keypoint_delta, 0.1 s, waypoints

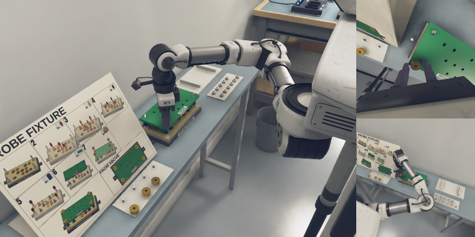R -48 619 789, 0 100 0, -16 0 99, 35. Base. Camera 710, -1 61 79, 100 1 0

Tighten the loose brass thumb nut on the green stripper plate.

R500500501497501515502501484 B500500500
